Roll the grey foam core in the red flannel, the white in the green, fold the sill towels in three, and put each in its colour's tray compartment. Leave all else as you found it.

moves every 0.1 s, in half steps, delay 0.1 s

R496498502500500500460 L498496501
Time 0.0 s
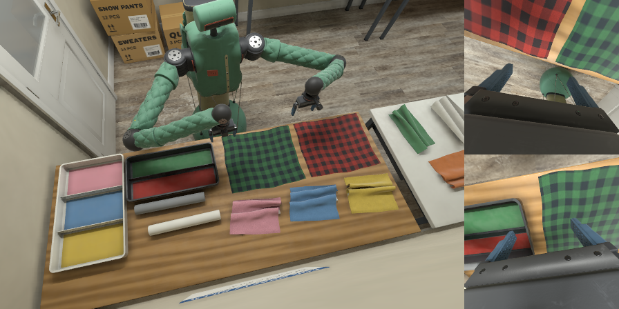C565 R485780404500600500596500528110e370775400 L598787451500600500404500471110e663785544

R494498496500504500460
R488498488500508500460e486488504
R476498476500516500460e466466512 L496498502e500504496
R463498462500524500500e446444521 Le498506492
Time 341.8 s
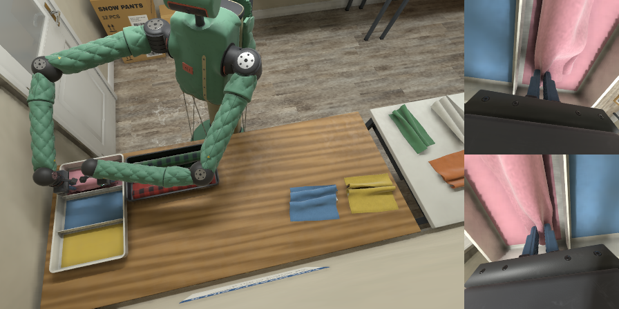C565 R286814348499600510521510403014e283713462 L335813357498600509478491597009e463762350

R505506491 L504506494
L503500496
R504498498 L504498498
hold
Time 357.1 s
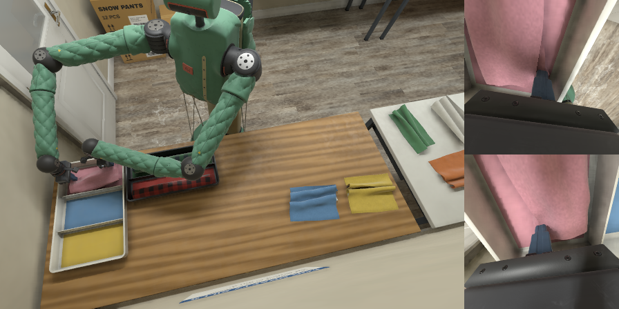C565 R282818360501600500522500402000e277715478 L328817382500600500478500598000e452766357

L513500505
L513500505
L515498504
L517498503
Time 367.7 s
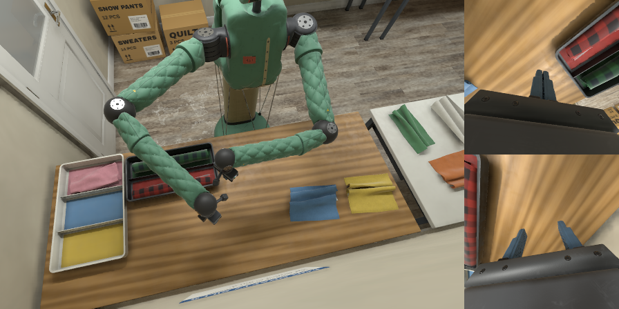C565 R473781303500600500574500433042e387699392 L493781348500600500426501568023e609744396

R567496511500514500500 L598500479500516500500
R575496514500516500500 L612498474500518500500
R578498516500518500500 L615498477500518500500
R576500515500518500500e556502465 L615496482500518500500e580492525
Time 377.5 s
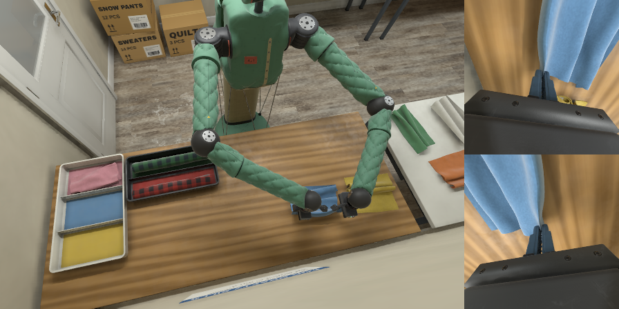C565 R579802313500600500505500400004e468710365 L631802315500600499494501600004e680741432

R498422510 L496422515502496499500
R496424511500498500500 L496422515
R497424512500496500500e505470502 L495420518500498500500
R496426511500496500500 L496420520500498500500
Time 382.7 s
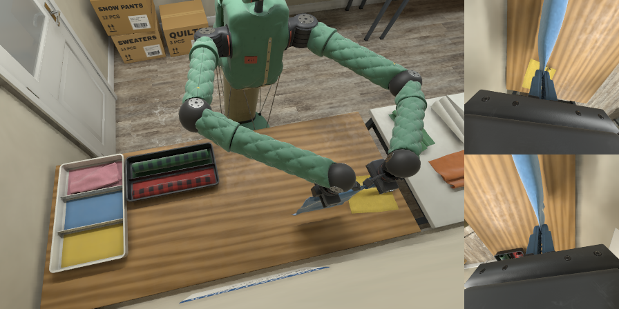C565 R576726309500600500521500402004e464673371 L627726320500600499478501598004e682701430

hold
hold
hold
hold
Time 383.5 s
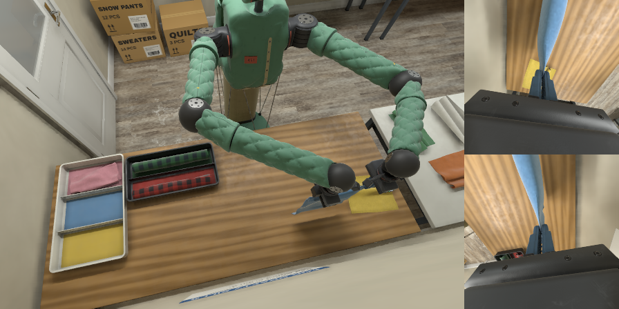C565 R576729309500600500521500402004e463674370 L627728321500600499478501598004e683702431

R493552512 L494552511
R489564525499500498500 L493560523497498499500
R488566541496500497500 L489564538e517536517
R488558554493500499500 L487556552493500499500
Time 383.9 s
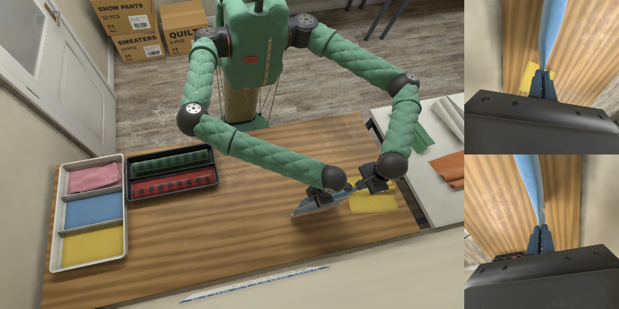C565 R575740312500600499521499402004e461678369 L626739323500600498478502597004e685707433

R488550563493500499500 L483550563493500499500
R487542566493498499500e479516499 L484542565493500499500
R483546568492498497500e478516499 L484544565493500499500
R482544561492500497500e479518499 L485544562493500499500
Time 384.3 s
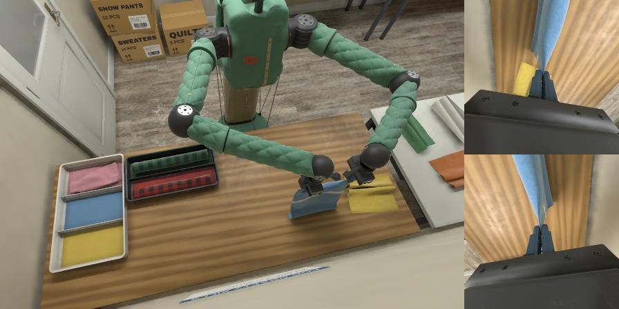C565 R573751327502600492522492403004e451680370 L623751337502600492478508597004e694714444

R482548561495500498500e483524497 L484548565493500499500
R482548561495500498500e485522496 L483546563493500499500
R483550563495500498500 L483548563495500498500
R485550562495500498500 L483546563495500498500
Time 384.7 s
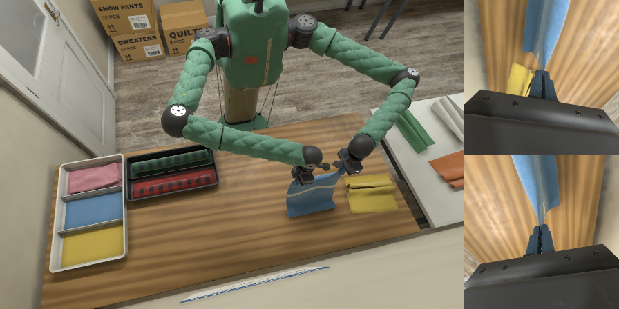C565 R570761337503599488521488403004e447682370 L621760348503599488478512597004e699718450

R485550562495500498500 L482552566495500498500
R487548561493500499500 L485550562493500499500
R487546561493500499500 L486552560
R488548563495500498500 L488550559496500500500e514522529
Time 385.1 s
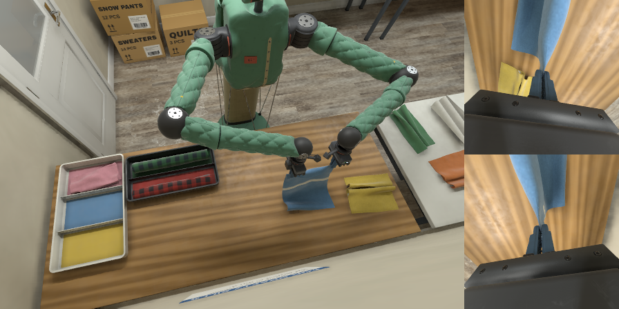C565 R567771350504599484521483404004e443685370 L618771361504599483478517596004e703723459

R485550562495500498500 L486554560495500498500e514520529
R483552563496500500500 L485550562493500499500
R482548561496500500500 L484548560495500498500
R485550562495500498500e506524495 L485550562496500500500
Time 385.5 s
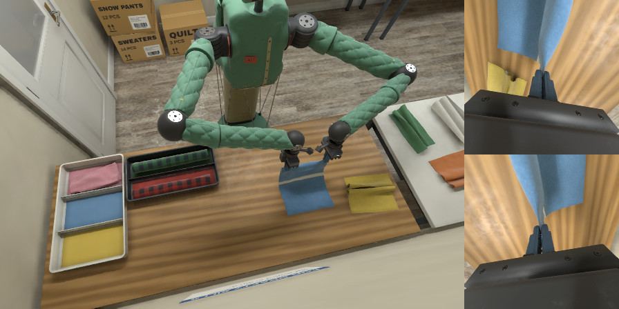C565 R565782362504598480521480404004e442689370 L615782373504598480478521595004e707726466

R483550563495500498500 L484552560495500498500
R482550561495500498500 L486550560495500498500
R483550563495500498500 L484550560495500498500
R483550563493500499500 L483548563495500498500
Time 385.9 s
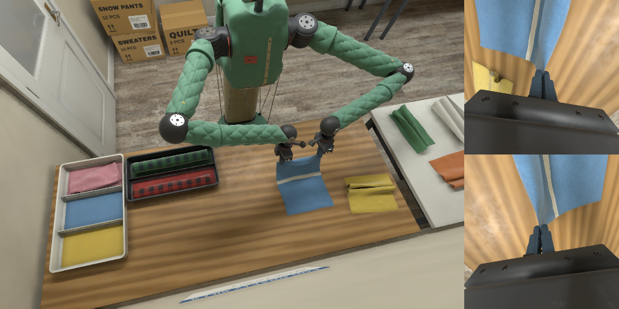C565 R562793375506597477521476405004e442693369 L613793385505597476479525595004e709731473

R482550566 L482548566495500498500
R482550561496500500500e519536493 L481546564496500500500e505520524
R483550559495500498500e519536493 L483546563496500500500e505518524
R487544557493500499500 L485540558495500498500
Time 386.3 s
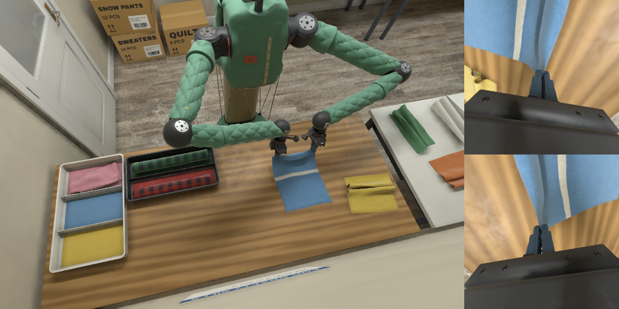C565 R559804387506596473521472406004e444700368 L609803398506596473479528594004e711736479

R489540552 L487538552495500498500
R492528539497500499500 L490528540
R495520527497500499500 L496520529498500501500
R496510515 L496508515
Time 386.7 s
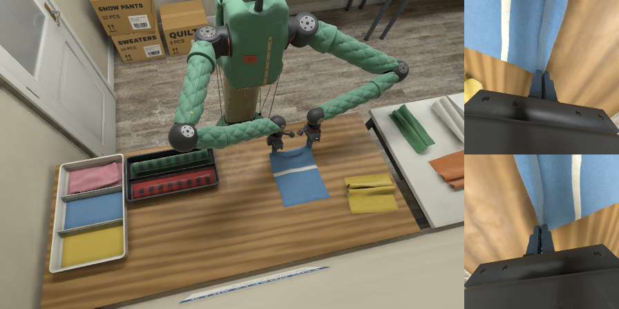C565 R557812397507595470520469407004e448708367 L608811408507595470479531593004e712740485

hold
L498496501499500498500
hold
hold
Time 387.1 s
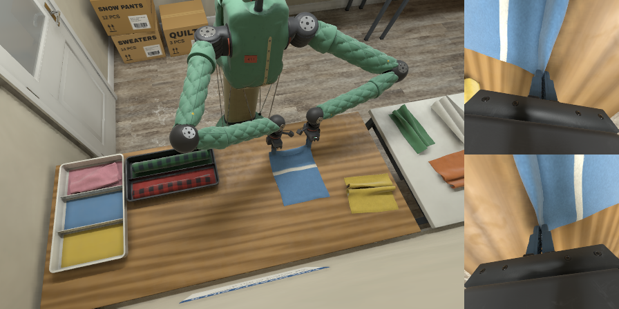C565 R557813397507595470520469407004e448708366 L608811408507595469479531593004e712740485

hold
hold
hold
L498498501
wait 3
R499492498502500499500 L499492498500500500500
R499484494504500500500 L501484493503500501500
R500474487507500501500 L502474486507500501500
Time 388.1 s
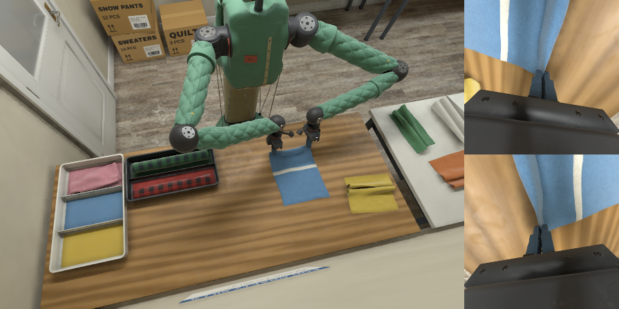C565 R557812397507595471520470407004e448708367 L608811408507595470479531593004e712740485

R502468481510500502500 L501468479510500502500
R503466474510500502500 L503466472512500503500
R505464469512500503500e488474503 L504466467512500503500
R506470462512500503500e491476504 L508472461512500501500e492484468
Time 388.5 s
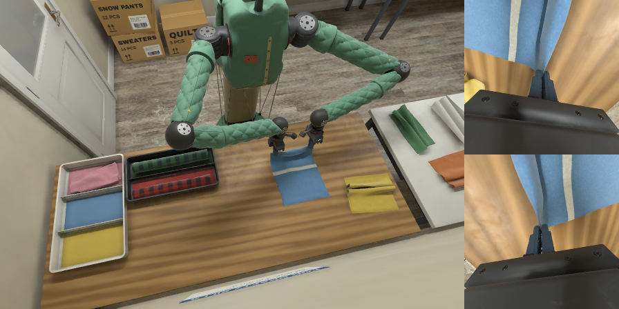C565 R558806392505597477521476405004e445704367 L609805403505597477478524595004e711738482

R508476455512500501500 L508478456512500501500
R508482450510500502500 L510482451510500502500
R508492452510500502500 L508490452510500502500
R510496451507500501500 L508496450508500503500
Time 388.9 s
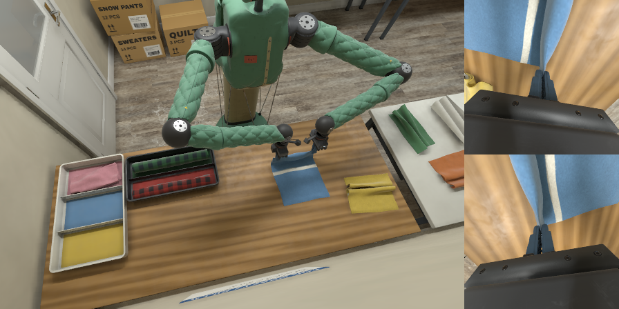C565 R560802381503599486521486403004e443700368 L611801392503599486478515596004e709735475

R508502452507500501500 L508502452507500501500
R510506451507500501500 L508506452507500501500
R511510453510500502500e518516496 L508510455509500500500
R510516456510500502500 L508516455510500502500
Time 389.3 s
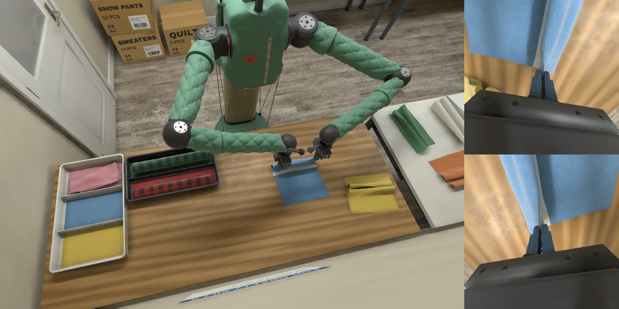C565 R563803371502600492521492403004e444702367 L613803382502600492478509597004e706736469

R509522458509500500500 L508520456508500503500e480508463
R506528462507500501500 L508524461507500501500
R504532465507500501500 L506530466507500501500
R502534477 L502534477
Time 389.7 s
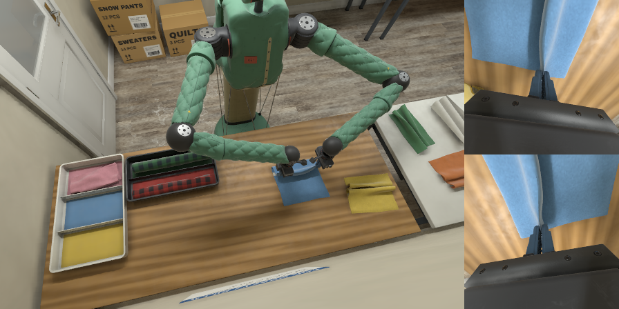C565 R564808364501600497521497402004e446705367 L615808374501600497478503598004e704736464

R501536488503500501500 L502536486503500501500
R499528498 L500530496
R499518503 L498520501
R497508504 L496508502
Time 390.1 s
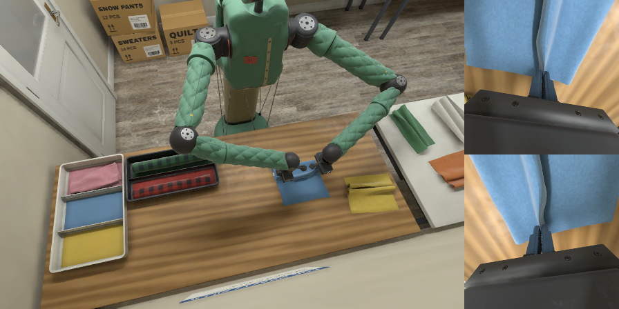C565 R565816361500600499521499402004e448711367 L616815372500600499478501598004e702740462

hold
hold
hold
R498498501502500499536 L499498503502500499536
hold
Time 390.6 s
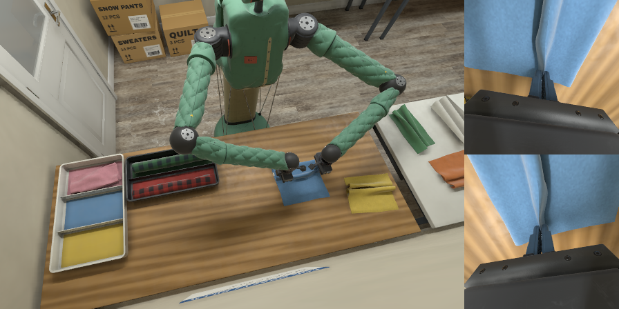C565 R565816361500600499521499402004e448711367 L616816371500600499478501598004e702741462

L498496501
R499498503
hold
hold
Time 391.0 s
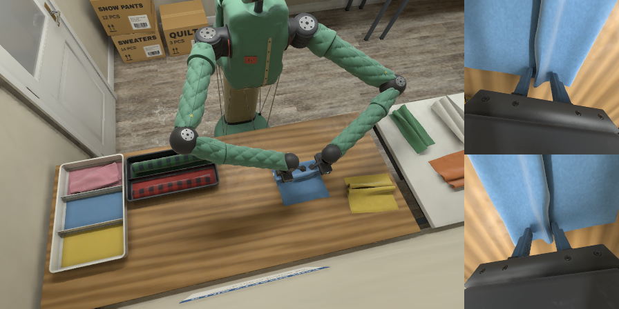C565 R565816361500600500521500402040e448712367 L616816371500600500478500598040e702741461

R498496501
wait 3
R498484501500500500496 L496484502500500500496
R497470499e504486500 L498468501
R498450492 L500450496
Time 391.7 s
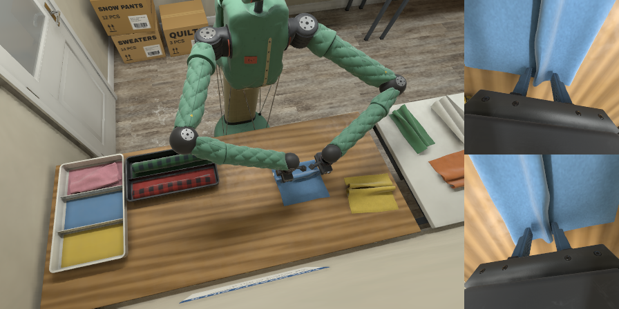C565 R565814361500600500521500402036e448710367 L616813371500600500478500598036e702739461

R501438484 L504438485
R505432464 L506434466
R510440445 L509438449
R513448428 L514446430
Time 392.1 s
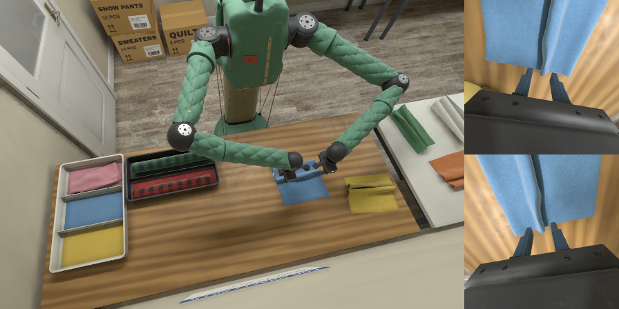C565 R566803356500600500521500402036e447705367 L617803367500600500478500598036e702736460

R516458420 L516460422e473486451
R515474423 L516476422e469492448
R513488432 L514488431e469500453
R509496449 L509496447e473506462
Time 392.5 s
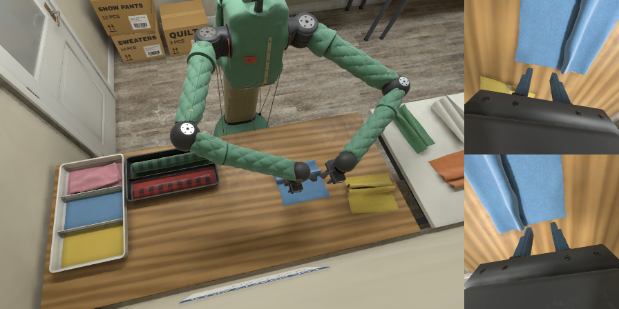C565 R569796340500600501521501402036e450702367 L621796351500600500478500598036e698732452

R506496466 L505494464
R504498485 L501496484
hold
R498496501 L498496501
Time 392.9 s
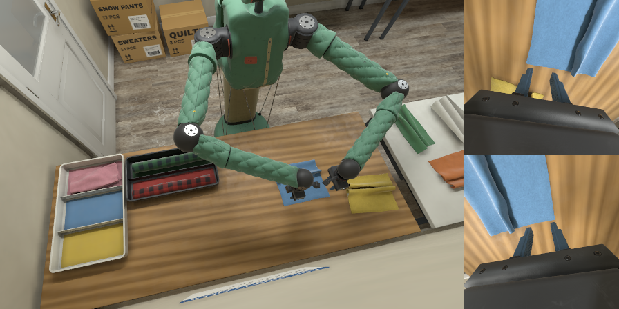C565 R571797333500600500521500402036e453704366 L622796344500600500478500598036e695732447

hold
R496498502498500501506 L497498504497500499506
R496500511 L496502511
R495502522e506506499 L494504520500500500500
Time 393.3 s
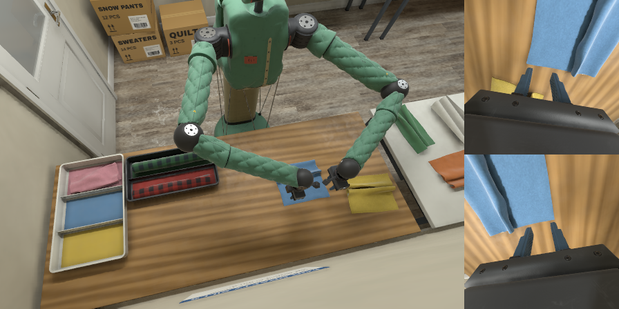C565 R571797333500600500521500402036e453703366 L622796345500600499478501598042e695732447

R491508537e500508500 L491508537
R488514550e496512500 L488512550
R484518560e491516500 L486516560
R483518568e491514500 L482516566
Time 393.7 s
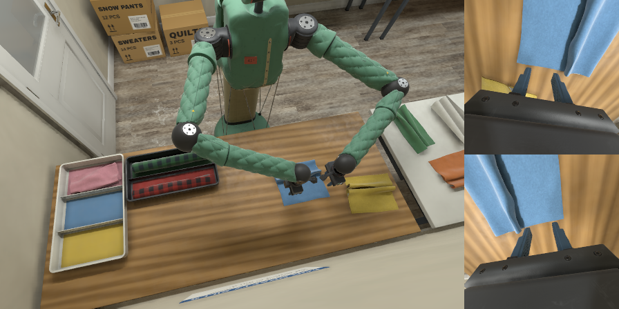C565 R569799341500600499521499402042e452703366 L620799352500600499478501598042e697733451

R482522570e489518501 L481520568
R483526568e496520500 L482524566
R487536557e497526499 L484532556
R490544549e505532497 L484540547
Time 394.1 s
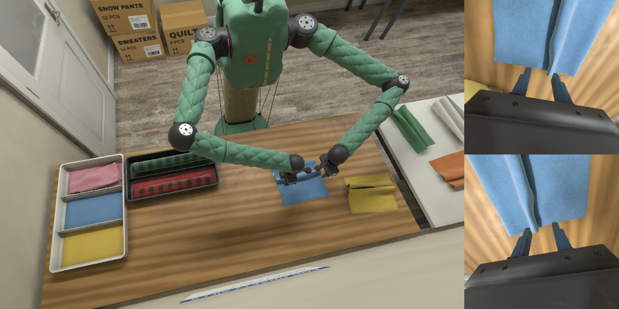C565 R566805356500600499521499402042e448705367 L617805367500600499478501598042e702736459

R491552533502500499500e510538498 L489550534
R492550517 L493550519
R496540506 L496542511
R499522503 L499524503
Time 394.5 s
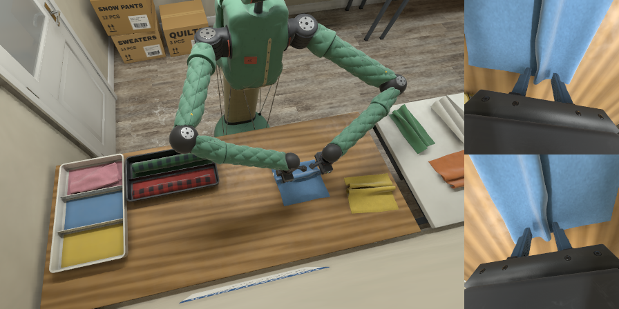C565 R565815360500600500521500402042e448709367 L616814371500600499478501598042e702740461

R499512503 L499512503
hold
hold
R496498502
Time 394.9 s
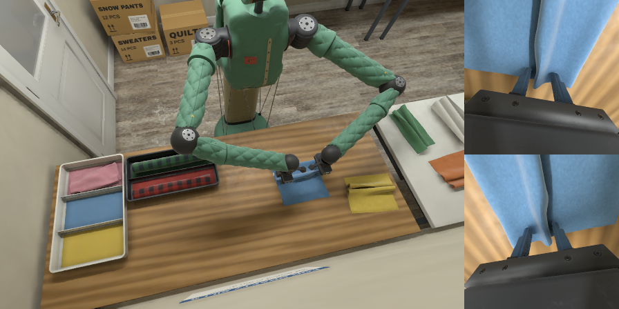C565 R565818360500600500521500402042e449711366 L616817371500600499478501598042e702741461

hold
hold
R499496503500500500495 L498498501500500500495
hold
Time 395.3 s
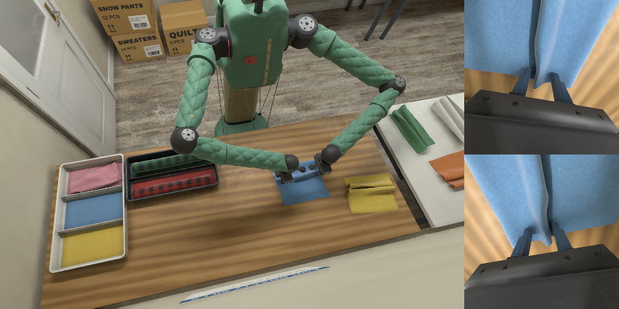C565 R565818360500600500521500402042e449712366 L616817371500600499478501598039e702742461

L496496502500500500495
R498498501500500500495 L496496502500500500495
R498498501500500500495 L498496501500500500495
R498498501499500498495 L498498501500500500495
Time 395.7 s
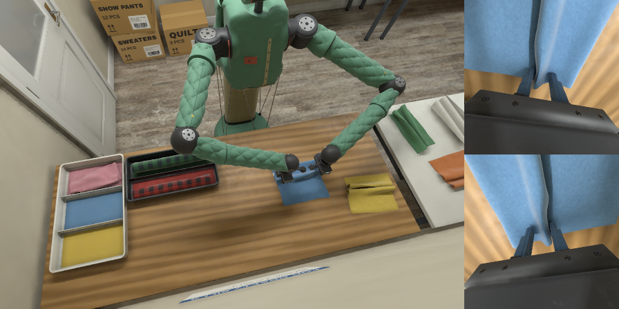C565 R565818360500600500521500402032e449711366 L616817371500600499478501598029e702742461

R496498502499500498495 L499496503499500498495
R496498502500500500495 L497496504499500498495
R498496501500500500495 L498496501500500500495
R499496503500500500495 L498498501500500500495
